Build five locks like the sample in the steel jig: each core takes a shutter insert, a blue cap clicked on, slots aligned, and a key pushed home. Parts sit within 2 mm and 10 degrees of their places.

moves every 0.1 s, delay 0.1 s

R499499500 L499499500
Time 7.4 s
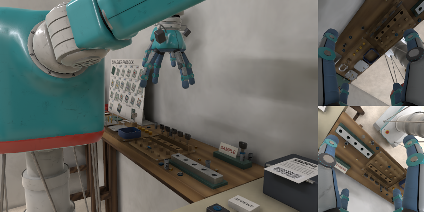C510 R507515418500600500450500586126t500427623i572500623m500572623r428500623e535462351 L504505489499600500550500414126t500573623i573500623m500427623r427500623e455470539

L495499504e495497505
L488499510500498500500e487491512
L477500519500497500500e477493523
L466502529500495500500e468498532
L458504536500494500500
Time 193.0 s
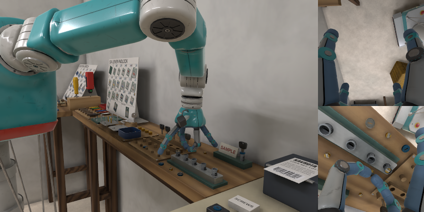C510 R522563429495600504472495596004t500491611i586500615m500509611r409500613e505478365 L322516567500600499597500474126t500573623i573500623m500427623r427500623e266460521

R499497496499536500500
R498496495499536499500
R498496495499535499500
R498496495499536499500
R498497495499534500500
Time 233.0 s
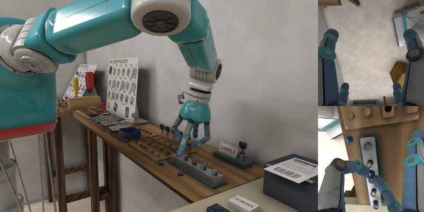C510 R522559423480598510590522463011t500487611i583500619m500512611r413500616e503476361 L322516567500600499597500474126t500573623i573500623m500427623r427500623e266460521

R500506499
hold
R500499500500500500500
hold
R499499501
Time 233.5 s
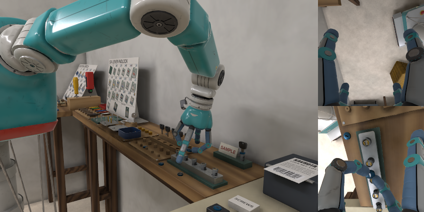C510 R522561423480598509590522462011t500487611i583500619m500512611r413500616e503477361 L322516567500600499597500474126t500573623i573500623m500427623r427500623e266460521

R497503503499501499500
R495506505498501498500
R496506504
R497504502
R498502500
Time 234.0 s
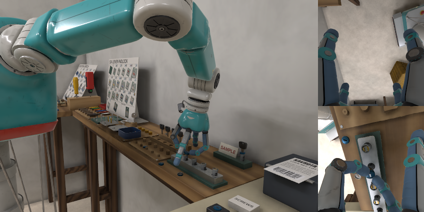C510 R520564425482598508590520460011t500487611i583500619m500512611r413500616e504479363 L322516567500600499597500474126t500573623i573500623m500427623r427500623e266460521

R498501500
R498500500
R498500500500500499500
R497499500497500493500
R497499500494500488500
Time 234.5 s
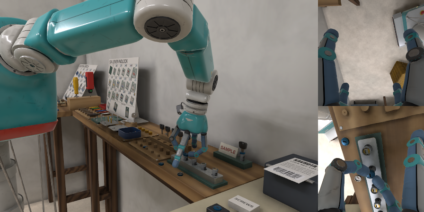C510 R520565425486599506590515460011t500487611i583500619m500512611r413500616e504479363 L322516567500600499597500474126t500573623i573500623m500427623r427500623e266460521

R497499501494500486500
R498499502494500486500
R499500502496500491500
R501501501
R501502500500500499500
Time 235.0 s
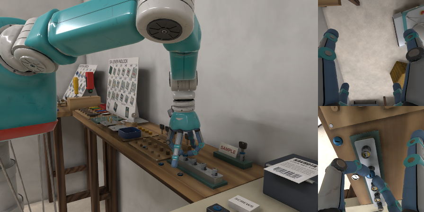C510 R520566425504600498591495459011t500488611i583500619m500512611r413500616e505480364 L322516567500600499597500474126t500573623i573500623m500427623r427500623e266460521

R500503500
hold
hold
hold
R500500499t500502499i502500499m500497499
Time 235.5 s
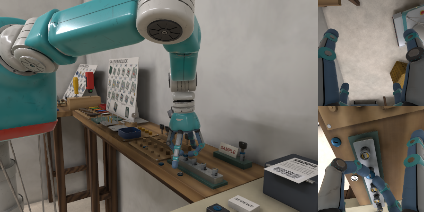C510 R520566426505600498591494459011t500488610i583500619m500513611r413500616e505480364 L322516567500600499597500474126t500573623i573500623m500427623r427500623e266460521

R500498499t500500501i501500500m500499500
R500497500t500498500m500501500
R500496500t500497500m500503500
R500495500t500495500i499500500m500505500
R500494500t500494500i504500497m500507500r497500498
